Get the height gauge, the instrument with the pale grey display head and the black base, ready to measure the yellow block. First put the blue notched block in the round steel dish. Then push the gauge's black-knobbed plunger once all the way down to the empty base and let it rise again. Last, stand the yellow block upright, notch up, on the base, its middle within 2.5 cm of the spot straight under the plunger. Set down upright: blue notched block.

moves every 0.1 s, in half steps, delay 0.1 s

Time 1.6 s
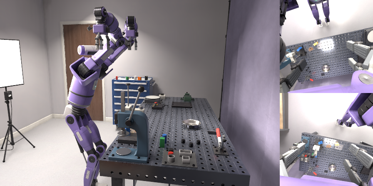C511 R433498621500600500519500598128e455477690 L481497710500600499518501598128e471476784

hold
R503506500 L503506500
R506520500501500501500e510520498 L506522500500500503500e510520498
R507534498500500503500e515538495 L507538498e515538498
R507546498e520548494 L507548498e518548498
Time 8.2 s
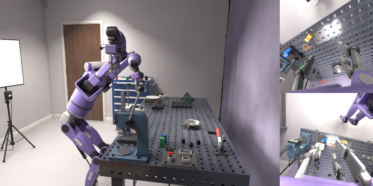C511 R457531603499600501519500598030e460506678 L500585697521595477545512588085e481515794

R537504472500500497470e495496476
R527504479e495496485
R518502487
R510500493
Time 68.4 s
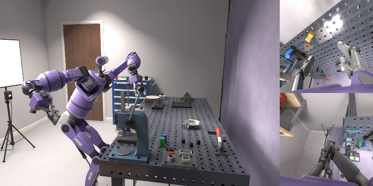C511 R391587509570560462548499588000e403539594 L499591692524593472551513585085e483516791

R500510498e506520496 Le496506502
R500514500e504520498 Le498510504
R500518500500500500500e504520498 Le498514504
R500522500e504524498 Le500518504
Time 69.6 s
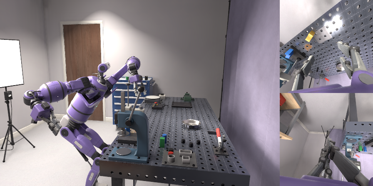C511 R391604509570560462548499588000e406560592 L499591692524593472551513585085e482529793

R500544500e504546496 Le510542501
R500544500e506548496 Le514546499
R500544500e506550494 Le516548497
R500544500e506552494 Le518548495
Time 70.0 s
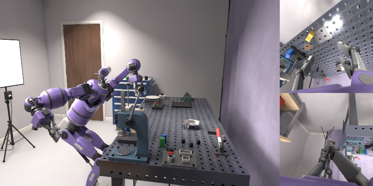C511 R391614509570560462548499588000e407571591 L499591692524593471551513585085e485539793

R500544500e506550494 Le518548493
R500542500e506548496 Le519548491
R500540500e506550496 Le519548491
R500538500e506550496 Le517546489
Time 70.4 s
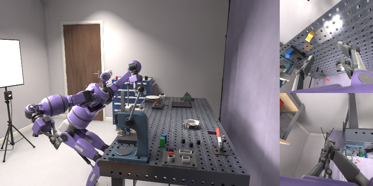C511 R391624509570560462548499588000e408582590 L499591692524593472551513585085e489550792

R500538500e506550496 Le517546487
R500536498e506552494 Le517546485
R500532498e504552494 Le517544485
R500528500e504550496 Le515542483
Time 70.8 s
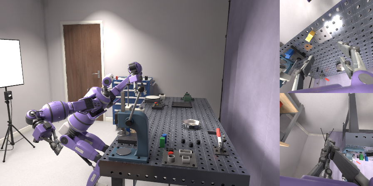C511 R391632509570561462548499588000e410594589 L499591692524593472551513585085e493560789

R500526500e504542496 L500502500e513536485
R500522500e502532496 Le513528487
R498518500e502524498 L500502500e511522489
R498516502e502520498 Le509518490
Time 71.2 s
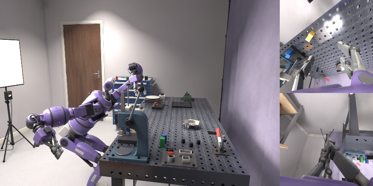C511 R391637509570560462548499588000e410602588 L499590692524593471551513585085e496567786

R500512500e502516498 Le506514492
Re500510500
R500504500
hold
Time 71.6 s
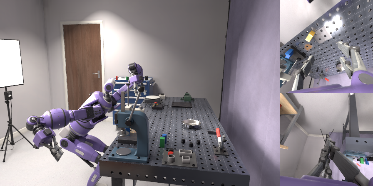C511 R391639509570560462548499588000e410604588 L499591692524593472551513585085e496569785

hold
R500500500
hold
hold
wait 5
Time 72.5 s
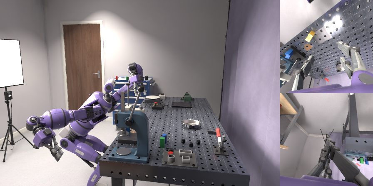C511 R391639509570560462548499588000e410604588 L499591692524593472551513585085e496569785

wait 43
L499508488498502498485e510510493
L497518478496506496500
L498528470494508492500
L494532464493510490500e504506496
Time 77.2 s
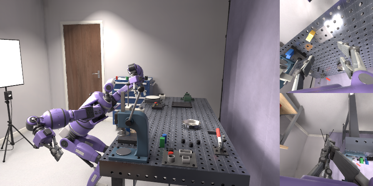C511 R391640509570560462548499588000e410604588 L499594689526592469554513583085e499572783

L489534455491512489500e498498496
L487534449489512489500e499496490
L487534447489512489500e505502482
L487532445491514489500e503500480
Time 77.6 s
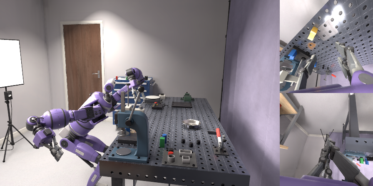C511 R391639509570560462548499588000e410604588 L496601678530587460562513577070e499571780

L483532445491514487500e501498476
L477532447489514487500e504502472
L475530446489514489500e508506470
L477528447489512489500e504502468
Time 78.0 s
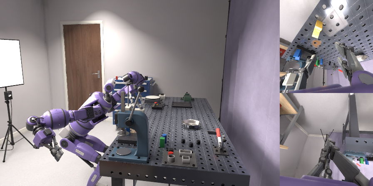C511 R391639509570560462548499588000e410604588 L492609666533580451571512569070e500571774

L479526449489512489500e498494472
L477524451491514487500e498496472
L473522448491514487500e500502462
L471520444489514489500e503506456
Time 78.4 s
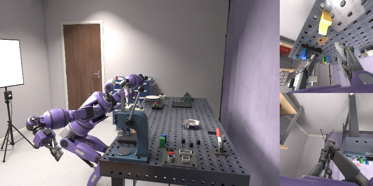C511 R391639509570560462548499588000e410604588 L487615655535573442579510561070e500571766

L471520444489512489500e501504456
L473522446491512487500e499504456
L473520444491514487500e493498455
L475520442489514489500e493500455
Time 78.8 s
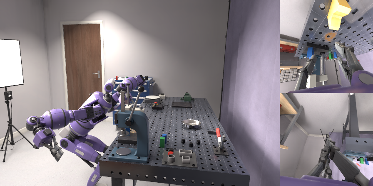C511 R391639509570560462548499588000e410604588 L481620642535566433585507552070e499571755

L473518444489512489500
L473520446489512489500
L475518444491514487500e489504455
L475516444491512489500e485502453
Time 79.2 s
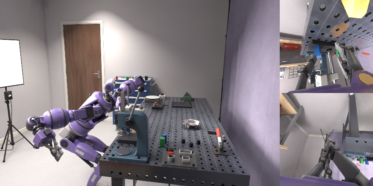C511 R391640509570560462548499588000e410604588 L475624630533557425590503542070e497573744

L477514449494506494500
L485516455498502498500
L490512465
L494506474
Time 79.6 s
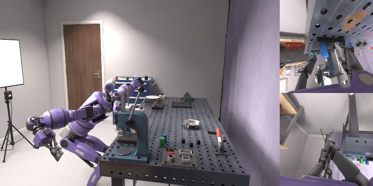C511 R391640509570560462548499588000e410604588 L470628619532553422592500538070e495575734

L499502486
hold
hold
hold
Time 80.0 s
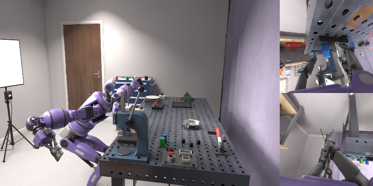C511 R391639509570560462548499588000e410604588 L470628616532553422592500538070e494576733

hold
hold
L500500500
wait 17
L503502490500500500490
L505506482e505520484
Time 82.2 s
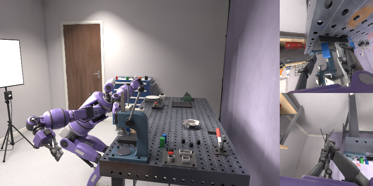C511 R391639509570560462548499588000e410604588 L470628615532553422592500538070e494576732

L509512477
L512514473
L512510471e489500481
L510510469e487500479
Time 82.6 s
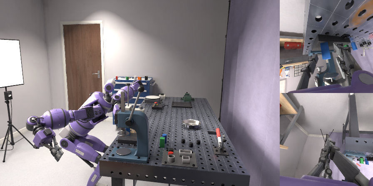C511 R391639509570560462548499588000e410604588 L473631609532553422592501538060e494579728

L512508467e491508477
L514508469e495512480
L512506473e495510482
L509506477e493506484
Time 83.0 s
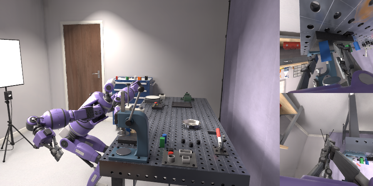C511 R391639509570560462548499588000e410604588 L475633602532553422592501538060e492581723

L507504482e493502488
L505502486e490496491
Le492494496
hold
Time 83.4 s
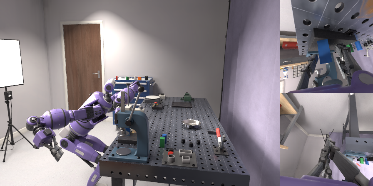C511 R391640509570560462548499588000e410604588 L476633599532553422592500538060e491581721

hold
L502500500500500500460
hold
hold
hold
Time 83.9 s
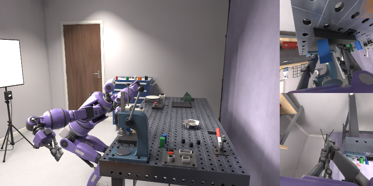C511 R391639509570560462548499588000e410604588 L477633599532553422592500538054e491581721

hold
hold
hold
hold
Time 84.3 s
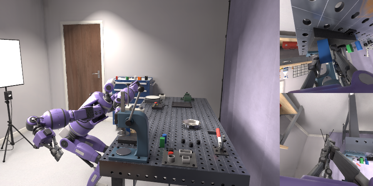C511 R391639509570560462548499588000e410604588 L477633599532553422592500538029e491581721

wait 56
L498492502
L498482506e508504506
L495476516e517512513
L494476528e517504521
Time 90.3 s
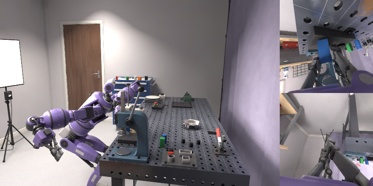C511 R391640509570560462548499588000e410604588 L476630601532553422592500538029e492582723

L494476540e518496531
L495476550e520492539
L507482558500496500500e517486547
L520484563500492500500
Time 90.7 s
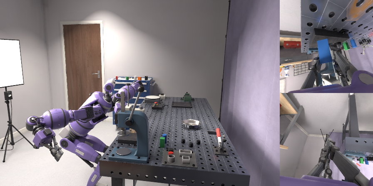C511 R391640509570560462548499588000e410604588 L475625612533553422592500539029e496580732

L534482562500488500500
L549482557502486500500
L557482549502486500500
L562482542500486500500
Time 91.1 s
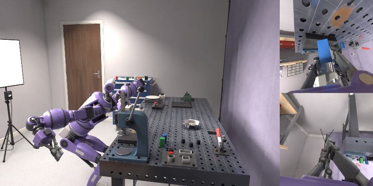C511 R391639509570560462548499588000e410604588 L485621624541553425588500548029e500577744

L566482540500486500500
L570480538500484500500e506492542
L570482534500484500500e504492538
L568484530500486500500
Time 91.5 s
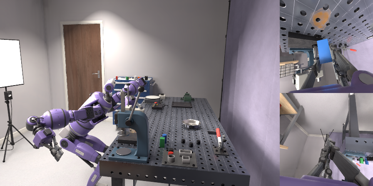C511 R391639509570560462548499588000e410604588 L500617633549553430582501557029e502576753

L570486528500486500500
L575486526500484500500
L577486524500484500500
L577486524500486500500
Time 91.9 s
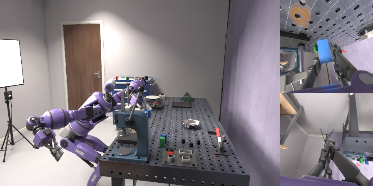C511 R391640509570560462548499588000e410604588 L517614639556553436575501566029e504577759

L577488524500486500500e499494518
L577488522500486498500e493486514
L573484518500486498500e498494508
L573486518500486500500e502504504
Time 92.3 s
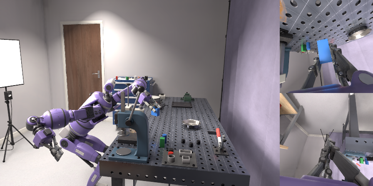C511 R391640509570560462548499588000e410604588 L534611644563553443567500574029e503577762

L577488518500486500500e504506500
L577490516500486498500e502504496
L575492514500484498500e496496492
L575492514500484500500e499500488
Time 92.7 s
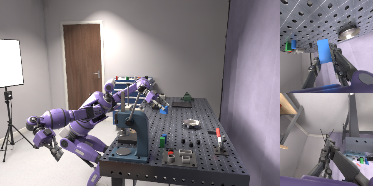C511 R391639509570560462548499588000e410604588 L551609647569553450559500581029e504577762

L573490514500486500500e503506488
L573492514500486498500e503508484
L571492514498486498500e499502482
L567494514500488500500e497500482
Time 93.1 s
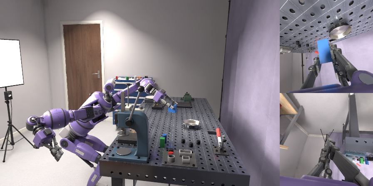C511 R391640509570560462548499588000e410604588 L568607651574553458549500587029e504578758

L561494514e497498486
L555496511e500504492
L547496511498500498500e502504494
L542500508e502504494
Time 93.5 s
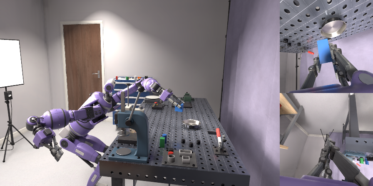C511 R391639509570560462548499588000e410604588 L581606653575553460547500588029e504579756

L530498506e500502494
L520500505e500500494
L512500503e498498496
hold
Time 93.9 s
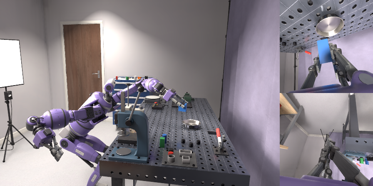C511 R391639509570560462548499588000e410604588 L586606654575553460547501588029e504579755

hold
hold
hold
R500506500 L500508500e512520503
R502516500e504518498 L502520500e518536505
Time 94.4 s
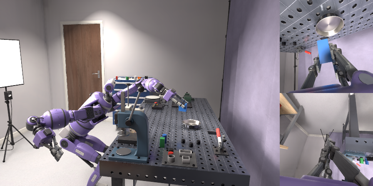C511 R391640509570560462548499588000e410605588 L586607654575553460547500588029e505581755

R502524500e504532496 L504530500e518542505
R502530500e504544496 L502534500500500502500e518546505
R500536500e504550496 L500536498e520552503
R500538498e502550496 L500538498e520552505
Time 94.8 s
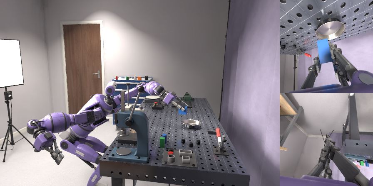C511 R392647509570560462548499588000e411614587 L586615654574554460547501588029e509591756

R500538500e502546496 L500538500e518550505
R500536500e502546496 L498534500e516546505
R498532500e500546496 L500528502e514544505
R498524500e500538498 L498520500500500498500e512536503
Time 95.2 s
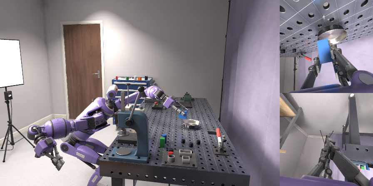C511 R391655509570561462548499588000e411624587 L587622654574553460547501588029e513602757

R498516502e500526498 L496512500e506522500
hold
L498498500
hold
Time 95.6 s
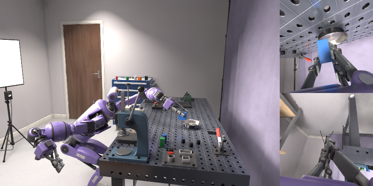C511 R391657509570560462548499588000e411628586 L586623654575553460547500588029e514605758

hold
hold
hold
hold
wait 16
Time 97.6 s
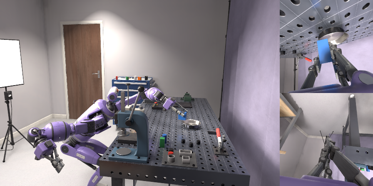C511 R391657509570560462548499588000e411628586 L586624654575553460547500588029e514605758

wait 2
Le494488500
Le486474499
Le480466497
Le480468497
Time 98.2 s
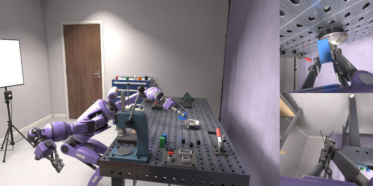C511 R391657509570560462548499588000e411628586 L586624654575553460547500588029e511600757

hold
hold
hold
hold
L510500503
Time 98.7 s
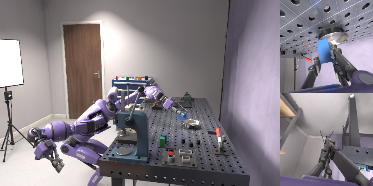C511 R391657509570560462548499588000e411628586 L586624654575553460547500588029e510598757

L520498503
L524500503
L526502503
L534500504
